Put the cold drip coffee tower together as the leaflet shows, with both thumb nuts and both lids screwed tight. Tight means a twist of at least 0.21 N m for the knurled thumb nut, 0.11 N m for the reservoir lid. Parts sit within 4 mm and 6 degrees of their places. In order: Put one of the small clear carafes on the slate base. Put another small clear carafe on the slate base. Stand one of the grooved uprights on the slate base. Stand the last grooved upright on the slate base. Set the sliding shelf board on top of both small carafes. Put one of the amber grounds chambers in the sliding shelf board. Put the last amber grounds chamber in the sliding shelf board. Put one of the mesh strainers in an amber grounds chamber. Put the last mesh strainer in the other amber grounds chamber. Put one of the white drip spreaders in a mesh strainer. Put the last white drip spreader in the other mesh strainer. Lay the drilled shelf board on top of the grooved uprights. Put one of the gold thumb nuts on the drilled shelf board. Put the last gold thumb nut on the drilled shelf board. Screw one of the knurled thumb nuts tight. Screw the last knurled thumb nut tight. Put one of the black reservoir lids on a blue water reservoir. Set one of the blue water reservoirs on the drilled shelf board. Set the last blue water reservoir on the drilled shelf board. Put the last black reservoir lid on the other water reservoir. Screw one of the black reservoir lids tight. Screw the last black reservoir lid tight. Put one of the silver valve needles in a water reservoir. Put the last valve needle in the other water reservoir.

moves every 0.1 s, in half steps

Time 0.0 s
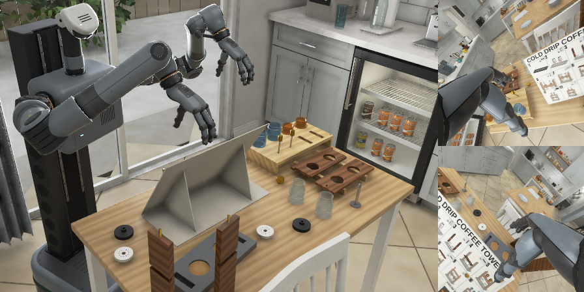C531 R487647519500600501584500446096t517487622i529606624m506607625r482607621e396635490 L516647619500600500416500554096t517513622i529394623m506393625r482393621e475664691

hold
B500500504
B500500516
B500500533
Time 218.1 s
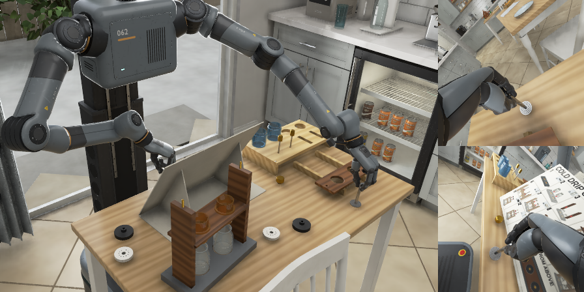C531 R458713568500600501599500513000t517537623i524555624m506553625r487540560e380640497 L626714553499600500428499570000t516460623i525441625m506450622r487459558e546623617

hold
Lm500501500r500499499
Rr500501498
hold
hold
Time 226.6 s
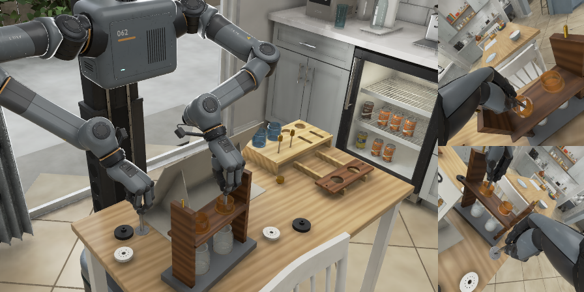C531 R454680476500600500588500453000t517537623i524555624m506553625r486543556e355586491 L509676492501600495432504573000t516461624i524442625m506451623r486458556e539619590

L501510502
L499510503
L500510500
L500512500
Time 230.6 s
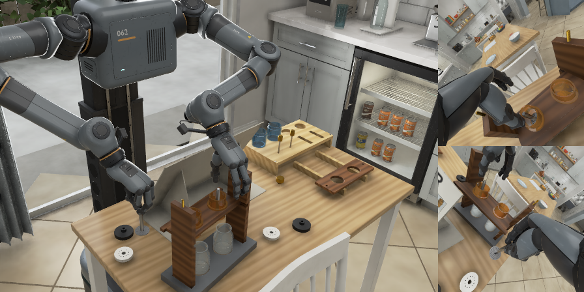C531 R454680476500600500588500453000t517538623i524556624m506553625r486543556e355586491 L511672491501600495435504576075t517500624i528407625m506408625r487460566e540617591

L550492468503526501500e512472504
L559504462504530501500
L564506458504532501500
R503498501 L563508463503532501500
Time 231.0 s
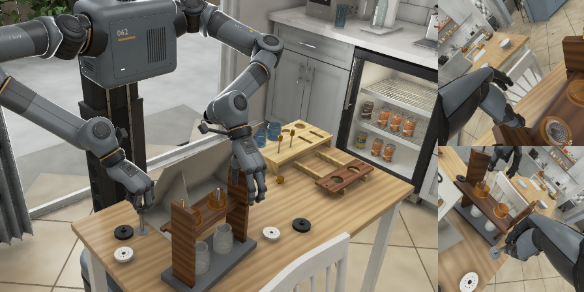C531 R454680476500600500588500453000t517538623i524556624m506553625r486543556e355586491 L523672483500600499452501588075t517500624i528407625m506408625r487460566e542612591

R507494502 L560510471500534500500
R512488504 L555516483502534499500
R517484505 L550522497502532499500
R521480505 L543528514500532500500
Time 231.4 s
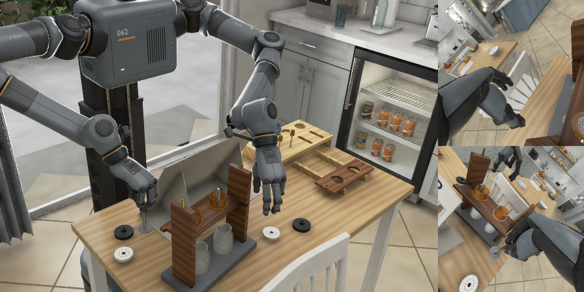C531 R456678476500600500588500452000t517538623i524556624m506553625r486543556e356586490 L535675479500600501475499597075t517500624i528407625m506408625r487460566e543610591

R526474508 L540534530500532500500e516492526
R531468510 L534538541498532501500
R536464511500502500500 L528540550498532501500
R540462511 L525540553500532500500
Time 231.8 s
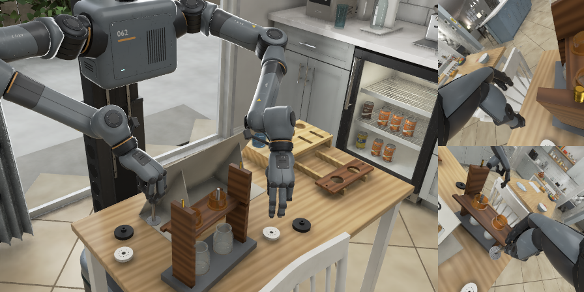C531 R463672478500600500588500452000t517538623i524556624m506553625r486543556e359585489 L542683487500600500499500600075t517500624i528407625m506408625r487460566e546609597

R544460510 L525538553500532500500
R548462504 L525538553500532500500
R551464499500502500500 L525540553500534500500
R551470495 L522542552503534501500
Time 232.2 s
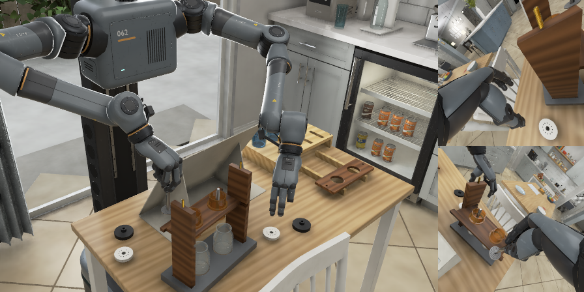C531 R473664479500600501587500451000t517538623i524556624m506553625r486543556e366585485 L548691498500600499523500597075t517500624i528407625m506408625r487460566e548609604

R552476492 L519548548502532499500
R550484487 L512556540500528500500
R545492482e542500485 L505562532500526500500
R538498482 L498562524502522499500
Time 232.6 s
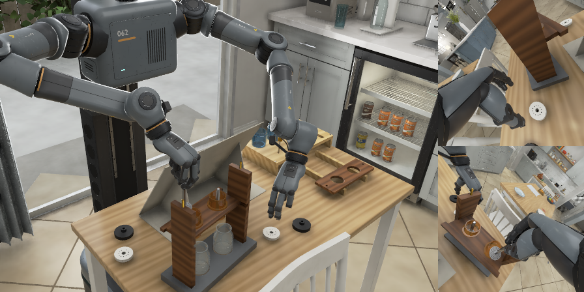C531 R484661476500600501587501451000t517538623i524556624m506553625r486543556e375586481 L551703508500600500544500590075t517500624i528407625m506408625r487460566e546616606

R532500482 L491558516502516499500e485532486
R526500484 L489552512500512500500
R523500486 L489546510500510500500
R521500488 L490536508500508500500
